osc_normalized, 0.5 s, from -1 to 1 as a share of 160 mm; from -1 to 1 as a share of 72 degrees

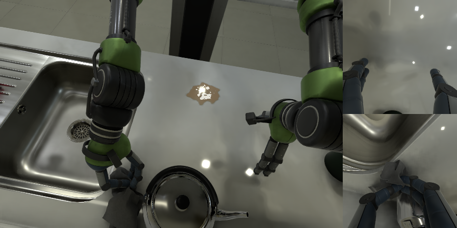R 754 -93 920, 31 33 -89, -74 67 0, 0, tips 0 -4 140, 12 8 144, -12 8 144. L 600 221 944, 0 0 -100, -100 0 0, 126, tips 0 75 145, 12 -74 147, -12 -74 147. Camera 849 -5 1410, -53 -3 -85, -17 98 6

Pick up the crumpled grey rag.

[-0.166, -0.037, 0.457, -0.026, 0.002, 0.027, 1.00, 0.000, 0.000, 0.000, 0.000, 0.000, 0.000, 0.000, 0.000, 0.000, 0.002, 0.001, -0.002, 0.000, 0.000, 0.000, -1.00, 0.000, 0.000, 0.000, 0.000, 0.000, 0.000, 0.000, 0.000, 0.000]
